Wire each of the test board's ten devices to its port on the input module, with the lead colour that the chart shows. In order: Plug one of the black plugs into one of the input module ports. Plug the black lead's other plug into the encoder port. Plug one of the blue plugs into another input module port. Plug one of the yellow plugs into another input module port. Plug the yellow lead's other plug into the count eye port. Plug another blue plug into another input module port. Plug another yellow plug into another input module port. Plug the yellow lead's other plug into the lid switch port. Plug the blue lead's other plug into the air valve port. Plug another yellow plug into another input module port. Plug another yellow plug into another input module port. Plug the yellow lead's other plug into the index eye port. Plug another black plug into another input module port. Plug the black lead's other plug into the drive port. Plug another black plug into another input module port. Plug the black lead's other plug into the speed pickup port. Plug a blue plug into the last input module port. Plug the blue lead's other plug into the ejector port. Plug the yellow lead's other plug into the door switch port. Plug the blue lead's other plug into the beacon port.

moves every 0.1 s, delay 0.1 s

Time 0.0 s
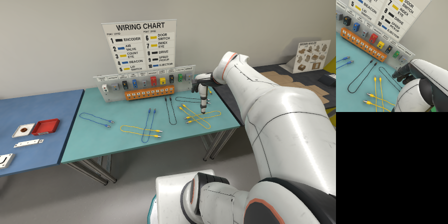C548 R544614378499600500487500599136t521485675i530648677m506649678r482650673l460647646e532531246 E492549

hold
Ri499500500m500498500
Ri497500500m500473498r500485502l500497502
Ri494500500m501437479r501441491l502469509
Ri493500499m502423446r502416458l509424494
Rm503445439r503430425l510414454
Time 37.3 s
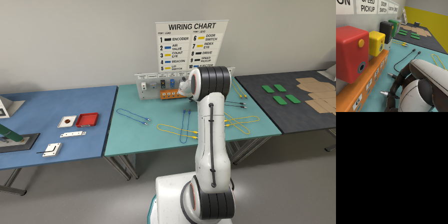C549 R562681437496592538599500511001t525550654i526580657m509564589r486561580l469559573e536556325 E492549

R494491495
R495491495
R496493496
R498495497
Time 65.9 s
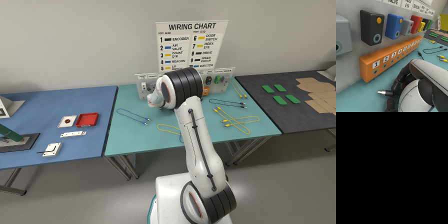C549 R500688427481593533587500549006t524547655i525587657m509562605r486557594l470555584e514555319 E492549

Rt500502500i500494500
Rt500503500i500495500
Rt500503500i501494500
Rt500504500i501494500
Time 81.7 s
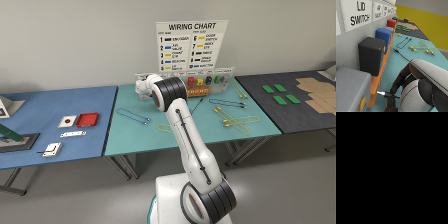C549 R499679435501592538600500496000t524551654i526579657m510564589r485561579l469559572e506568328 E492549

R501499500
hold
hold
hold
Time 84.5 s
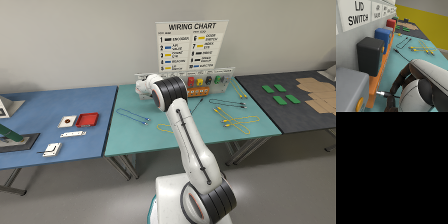C549 R500680434501592538600500496000t525551655i526578656m510564589r485561579l469559572e506568327 E492549

R499499497t501507497i501494498
Rt501505497i501496498
R501498500t501504498
hold
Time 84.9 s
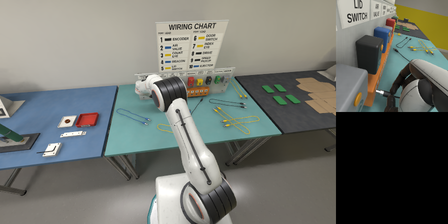C549 R499680433501592538600500496000t525552654i526578657m510564589r485561579l469559572e506568327 E492549

R501499501
R501499500t501505497i501495497
R501498499t501506497i501493497
R501496498t501508496i501492496
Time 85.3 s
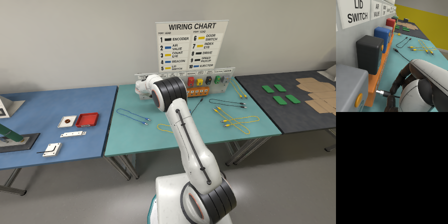C549 R499680434501592538600500496000t525552654i526578656m510564589r485561579l469559572e506568327 E492549

Rt501504498i501496498
R501499498
R502499498t500505498i501494497
hold
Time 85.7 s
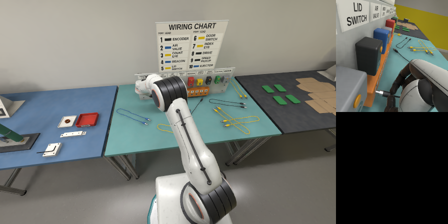C549 R499679433501592538600500496000t525552654i526578657m510564589r485561579l469559572e506567327 E492549

hold
hold
R501499500
R501499501
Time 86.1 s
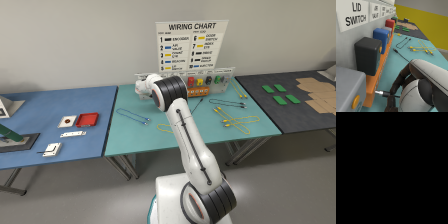C549 R499679433501592538600500496000t525552654i526578657m510564589r485561579l469559572e506567327 E492549

hold
hold
R500499500
R501499499t501506498i501494497
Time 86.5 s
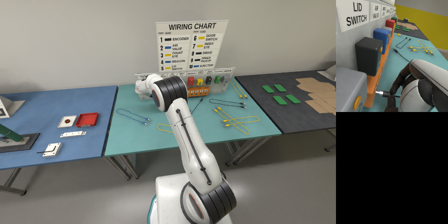C549 R499679433501592538600500496000t524552654i526578657m510564589r485561579l469559572e506567327 E492549

R502499498t501507497i502493496
R503498499t501506498i501494497
R503499498t501505498
R503500498
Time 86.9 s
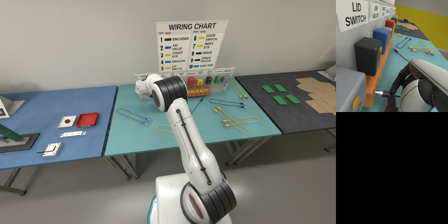C549 R500679433501592538600500496000t524552654i526577657m510564589r485561579l469559572e506567327 E492549

hold
hold
Rt501506497
R501499500t501506498
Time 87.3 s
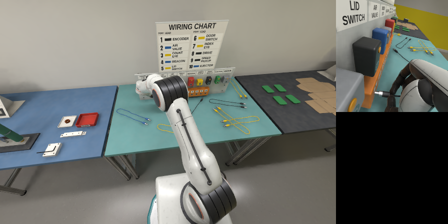C549 R500679433501592538600500496000t524552655i526577656m510564589r485561579l469559572e506567327 E492549

hold
R501499501i501495498
hold
R500498500t501506497i501494497
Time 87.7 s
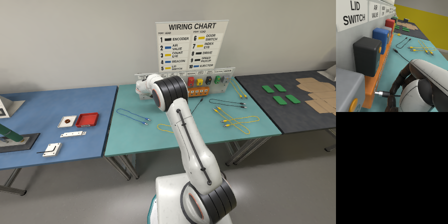C549 R500679433501592538600500496000t524553655i526577657m510564589r485561579l469559572e506567327 E492549

R500498499t502508496i502492496
R501500498t502509496i502491496
Rt501508496i501492496
R501500498t501506497i500494497
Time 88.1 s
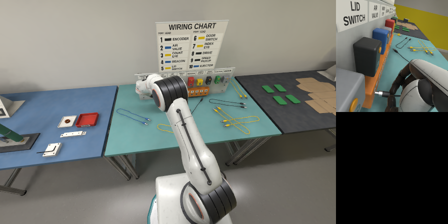C549 R500679433501592538600500496000t524553655i527576657m510564589r485561579l469559572e506567327 E492549

R501500497i501494497
hold
R500500499
R500499500
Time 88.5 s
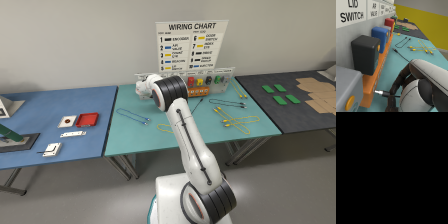C549 R500680432501592538600500496000t524553655i526576657m510564589r485561579l469559572e506567327 E492549

R501499500
R501499501
hold
R501499500t502507497
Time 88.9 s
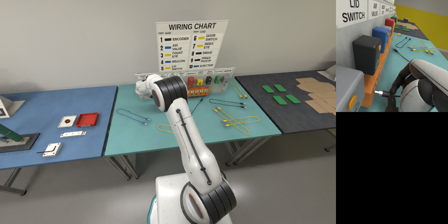C549 R500680433501592538600500496000t523553655i526576657m510564589r485561579l469559572e506567327 E492549

Rt502506497
R502498500
Rt502508497i501493497
R500499498t502509496i501492496
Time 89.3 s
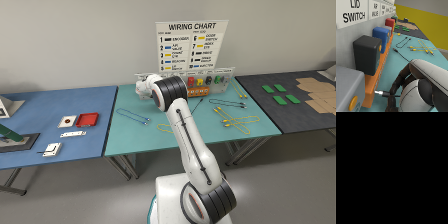C549 R500680433501592538600500496000t523553655i526576657m510564589r485561579l469559572e506567327 E492549

R500500498t503510496i502491495
R500501498t502509496
R500500497t501507497i501494497
hold
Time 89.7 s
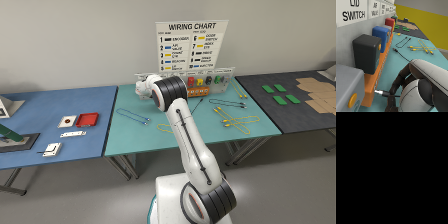C549 R499680432501592538600500496000t524553655i527576657m510564589r485561579l469559572e506567327 E492549

hold
R501499500
R501499501
hold
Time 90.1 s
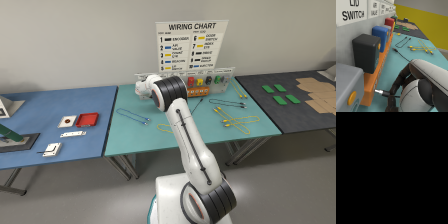C549 R499680433501592538600500496000t523553655i526576657m510564589r485561579l469559572e506567327 E492549

R501499500
R501499500
hold
R501499500
R501498501
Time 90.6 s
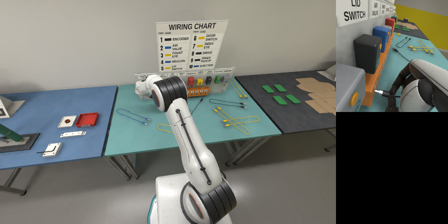C549 R499680433501592538600500496000t523553655i526576657m510564589r485561579l469559572e506568327 E492549

R501498500
Rt502508496i501493496
R500498498t503509496i502492496
R499498498t502508496i501493496
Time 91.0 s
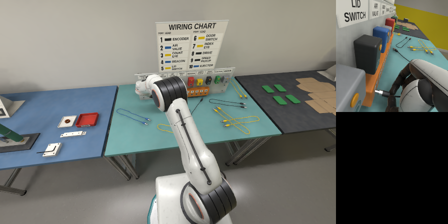C549 R499680433501592538600500496000t523553655i526575657m510564589r485561579l469559572e506567327 E492549

R500499498t502507497i501494497
R501498497
hold
hold
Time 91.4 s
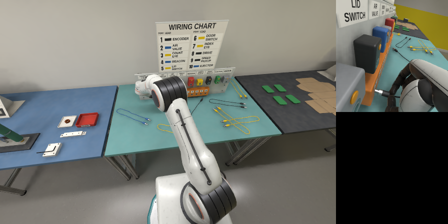C549 R499679432501592538600500496000t523553655i526575657m510564589r485561579l469559572e506567326 E492549

R500499500
R500499501
hold
R502499500
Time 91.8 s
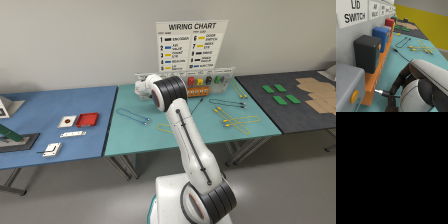C549 R499679432501592538600500496000t524553655i526575657m510564589r485561579l469559572e506567327 E492549

hold
R501499500
R501499500
hold
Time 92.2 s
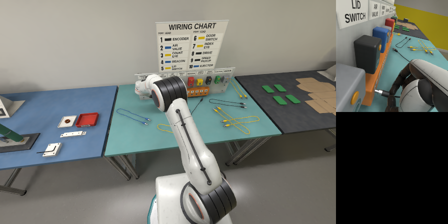C549 R499679433501592538600500496000t523553655i526575657m510564589r485561579l469559572e506567327 E492549

hold
R501498499i501494497
R501497498
R502497498
R502498498
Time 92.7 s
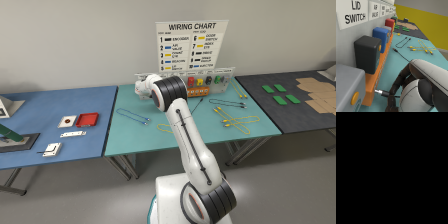C549 R499679432501592538600500496000t524553656i527574656m510564589r485561579l469559572e506567326 E492549

R502498498
hold
hold
R501499500
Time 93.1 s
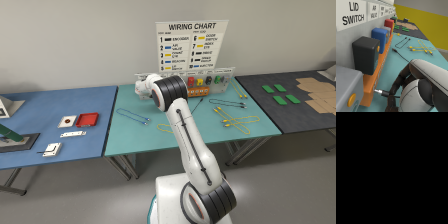C549 R499679432501592538600500496000t524553656i527574656m510564589r485561579l469559572e506566326 E492549

R500499501
hold
R501498501t501508496i501494497
R502498500t501509496i501493497
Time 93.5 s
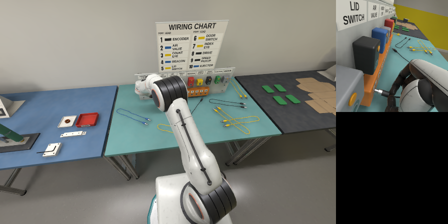C549 R499679432501592538600500496000t524553656i527574656m510564589r485561579l469559572e506567326 E492549

R502497499t502510495i502492496
R502498499t502512494i502491495
R503498498i502491495
Rt502507497i500494497m500500501r500500501
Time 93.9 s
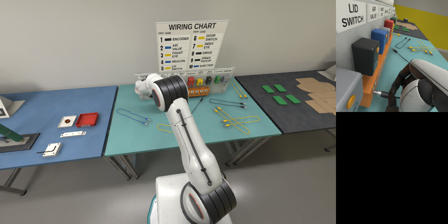C549 R499678432501592538600500496000t523555655i527573656m510564589r485561579l469559572e506566326 E492549

R502499498t502505498i500497498m499499502l501499502
Rm499499503r500499503
R501500499i501496498m500499504l501499502
Rr500499502l501499502
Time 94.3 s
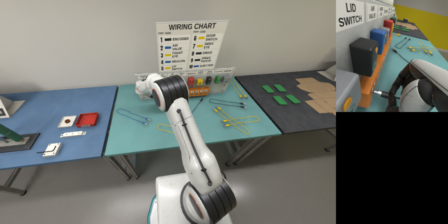C549 R500678432501592538600500496000t522555655i527574657m509563591r486560582l469559574e506566326 E492549

hold
Rt503506497i501495497m500500499
Ri501494497m500501498r500501498l500501498
Rm500501497r500501497
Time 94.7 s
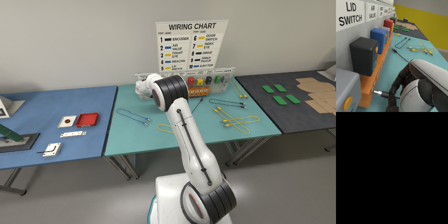C549 R500679432501592538600500496000t522555655i527574657m509563593r486559583l470558576e506566326 E492549

Rm500501497r500501497l500501498
Rr500501498l500501499
Rl500501499
hold
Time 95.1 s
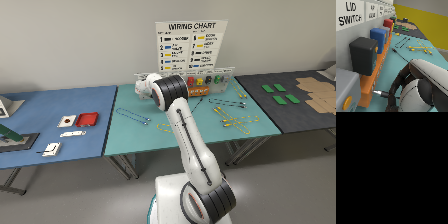C549 R500679432501592538600500496000t523555655i527573657m509564590r486561580l469559573e506566326 E492549

hold
hold
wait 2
R502500496
R503500493m500500499
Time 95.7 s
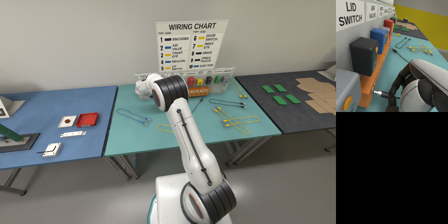C549 R500679431501592538600500496000t523555655i527573657m509564590r486561580l469560573e506566326 E492549

R503501490
R504502489501498500500
R505505489502493500500
R505507491502489501500t503507497
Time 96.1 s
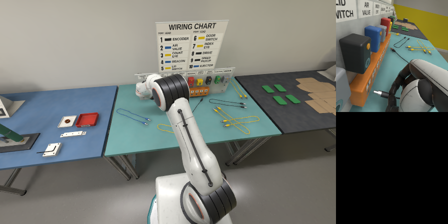C549 R501680428501592539600500498000t523555655i527573657m510564589r486561580l469560573e507563324 E492549

R505508491502486501500t503509496i501493496
R506508491502484500500t503510495i501492495
R505507493502487500500i502491495
R503505495501492501500t503507497i501494497m500500502l501499501
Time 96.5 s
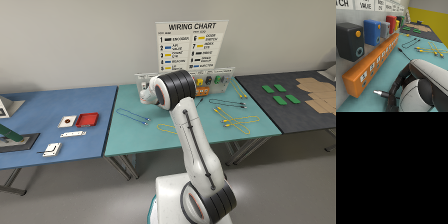C549 R502683425492591541598500518000t522555655i527573657m510564589r486561580l469560573e510557319 E492549

R502502497501496500500t502505498i500496498m500499504r500499503l501498503
Ri500496498m500499506r500498505l501498504
R501499499500500500500m499499506r500498505l501498504
hold
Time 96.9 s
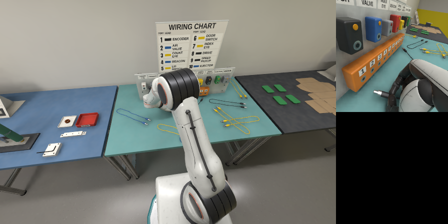C549 R503685424489590542596500526000t522555655i527574657m510563594r486559584l469558576e512556318 E492549

Rt503506497i501495497m499500500r500501499l501500500
Rt503507497i501494497m500501497r500501497l500501498
Rm500500496r500501496l501501497
R500500499m500501496r500501496l500501497
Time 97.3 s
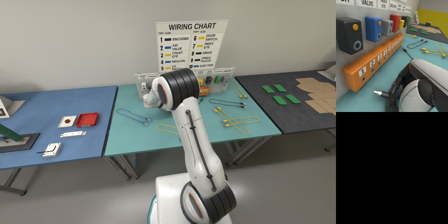C549 R503685424488590542597500526000t522555655i527573657m509563594r486559584l470557576e512556318 E492549

R500502499m500501497
R500502499m500501498r499501498l500501498
R500502499l500501499
R500502499m500500499r499501499
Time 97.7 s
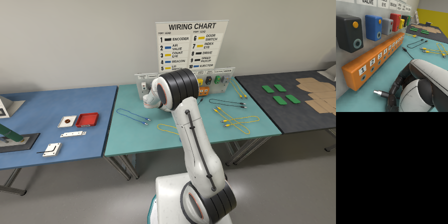C549 R502686424489590542597500526000t522555655i527573657m509564590r486560580l469559573e511556319 E492549

hold
R501500499
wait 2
Rt503505497i501496497m500500501r500500501l500500501
Rt502498499i499505499m500500503r500498505l501498505
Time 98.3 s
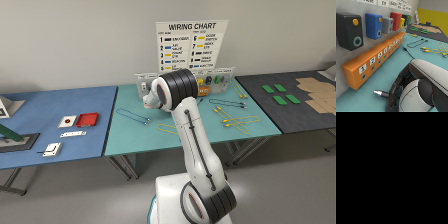C549 R502687424488590542597500526000t522555655i527573657m509564589r485561580l469559572e511557319 E492549

Rt502491500i498514499m500500508r501497512l502497510
Rt502487502i498516500m500498509r500498507l501498506
Rt500490500m500499507
Rr500500503l500500503
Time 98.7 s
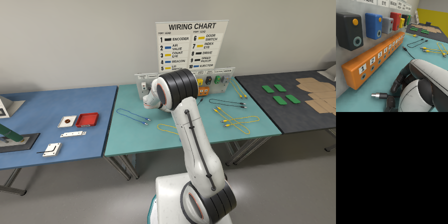C549 R502687424488590542597500526006t524547655i525586656m509563597r486558590l470556581e511557319 E492549

Rm500500503r500499504l500500502
Rm500500503r500499504l500500502
Rm500500503l501499502
Rm500500503r500500501
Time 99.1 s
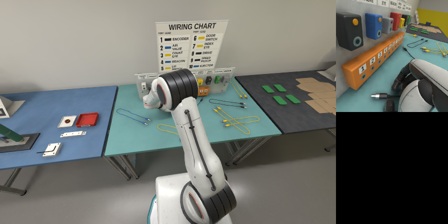C549 R502687424488590542597500526013t524543655i525591657m509562603r486557593l470556584e511557319 E492549

Rm500500503
hold
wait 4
R501499500501497500500
R501498501502493501500
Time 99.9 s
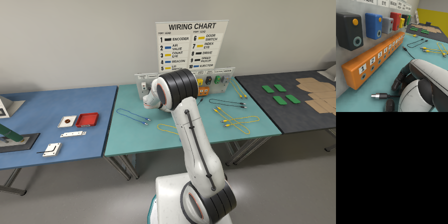C549 R502687424488590542596500527013t524543655i525591657m509562605r486557594l470555585e511557319 E492549

R501498502503490502500
R501498502503488502500
R500499502503487501500
R498498502503488501500
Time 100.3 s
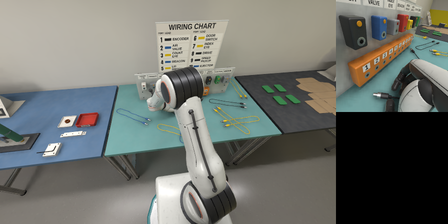C549 R502687425479588542590500544013t524543655i525591657m509562605r486557594l470555585e515554317 E492549

R497499503503492502500
R497500504503495502500
R497500505503495502500
R497500504503496502500
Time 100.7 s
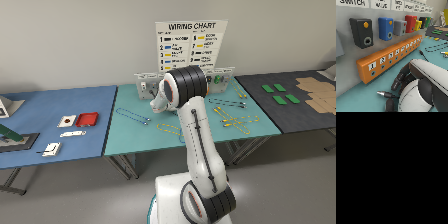C549 R499687427472586543584501554013t524543655i525591657m509562605r486557594l470555585e517553318 E492549

R498500502502497501500
R499500501501498501500
hold
R501499500
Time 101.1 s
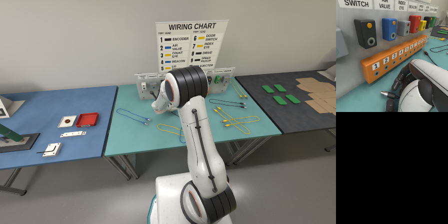C549 R498687428469585544583501556013t524543655i525591657m509562605r486557594l470555585e517554318 E492549

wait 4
R500500500
hold
R500501501
R500501500
